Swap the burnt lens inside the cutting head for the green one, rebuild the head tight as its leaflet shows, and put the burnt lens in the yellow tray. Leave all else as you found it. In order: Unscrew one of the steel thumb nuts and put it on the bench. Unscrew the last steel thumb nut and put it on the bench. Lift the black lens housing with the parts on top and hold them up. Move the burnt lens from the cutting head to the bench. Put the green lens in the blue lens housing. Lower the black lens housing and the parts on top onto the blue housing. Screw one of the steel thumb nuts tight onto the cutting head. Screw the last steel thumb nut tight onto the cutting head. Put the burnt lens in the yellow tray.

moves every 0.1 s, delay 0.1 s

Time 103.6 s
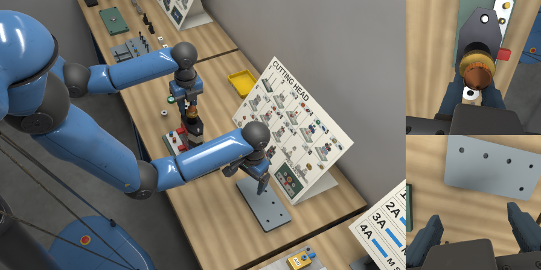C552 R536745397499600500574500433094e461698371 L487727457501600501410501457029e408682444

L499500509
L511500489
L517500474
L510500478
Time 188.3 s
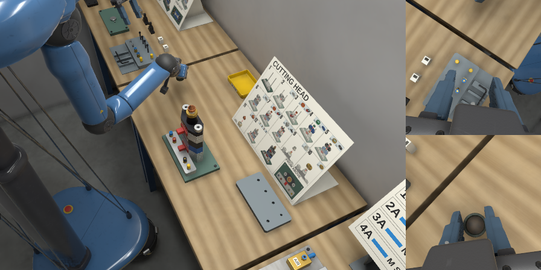C552 R484759535519577561595501470033e424713438 L432719568532591473434501425050e363676523

R557500500499514500500
R557500500499514500500
R556500501500514499500
R556500500500514499500
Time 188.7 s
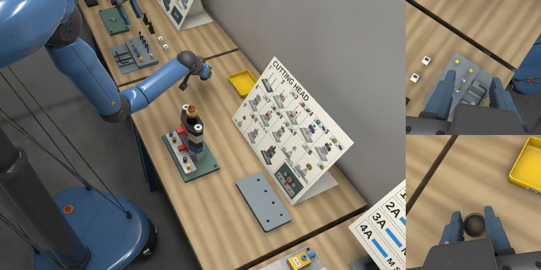C552 R510759535531577556587501450033e436710448 L432719568532591473434501425050e363676523

R556500499500515500500
R556501500500516500500
R554501500499515499500
R544500499499512499500
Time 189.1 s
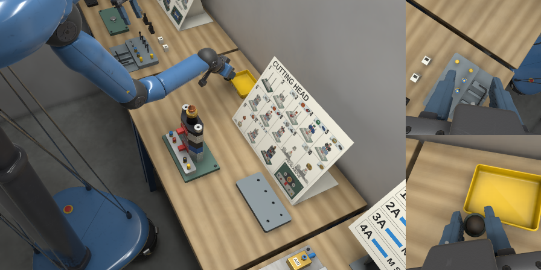C552 R535760536543577547573501432033e451703458 L432719568532591473434501425050e363676523

R532500499500509500500
R516500499500506500500
R504499499
hold
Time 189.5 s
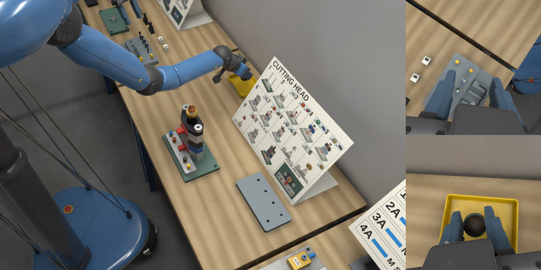C552 R547760535548577541564501423033e457699462 L432719568532591473434501425050e363676523

hold
hold
hold
R500510500
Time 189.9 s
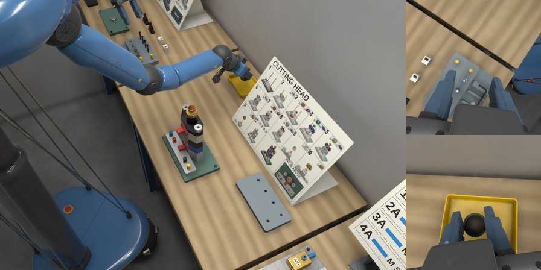C552 R546760535549577541564500423033e457699462 L432719568532591473434501425050e363676523

R500520500
R500523499
R499521499
R499514499
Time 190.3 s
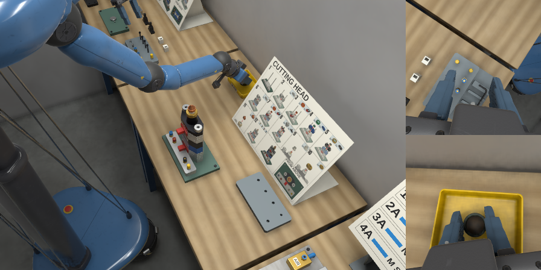C552 R546769535549577541564500423033e460696464 L432719568532591473434501425050e363676523

R499507500500500500514
R499504499500500500513
hold
hold
